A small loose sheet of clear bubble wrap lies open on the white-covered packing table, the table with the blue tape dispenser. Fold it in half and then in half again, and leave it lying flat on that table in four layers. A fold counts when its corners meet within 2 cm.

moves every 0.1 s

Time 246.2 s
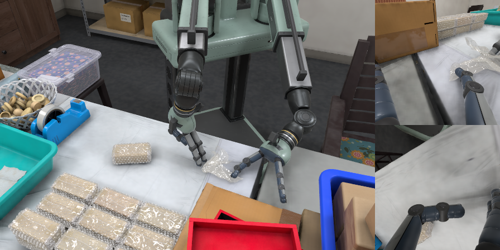C540 R491666425485598514572521434054t500528606i512600631m488599632e502604441 L542668389429533437438513577126t500546653i512396628m488397629e585639450

R500487497500498501500
R500486495500496501500
R500486493500494501500t500500501
R499486491500491500500
R499485489500489500500
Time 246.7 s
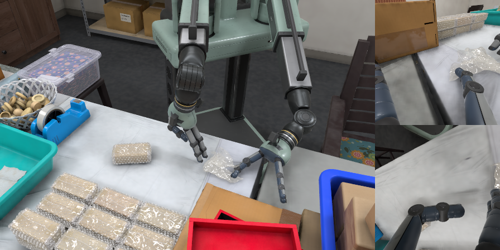C540 R491661423483598513576522439054t500528607i512599631m488599632e503600439 L542668389429533437438513577126t500546653i512396628m488397629e585639450

R499485487500487500500
R500486487501486500500
R500490490
R500494494500494500500
hold
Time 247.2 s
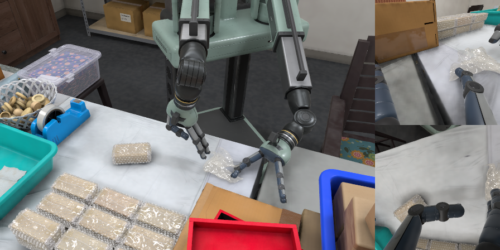C540 R490656418481598511585522451054t500528607i512599631m488599632e503596436 L542668389429533437438513577126t500546653i512396628m488397629e585639450

hold
hold
R497507496499494499500
R494515492499489497500
R494520491498488496500
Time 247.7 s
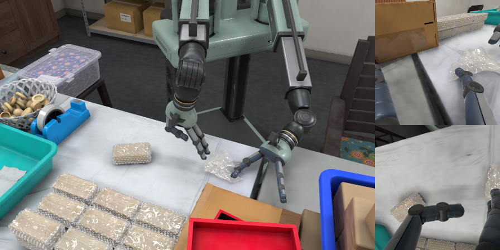C540 R490658417482598509587521456054t500528607i512599631m488599632e502597436 L542668389429533437438513577126t500546653i512396628m488397629e585639450

R496520492498490497500
R499517495499494498500
R502516496
R503514497
R504513498
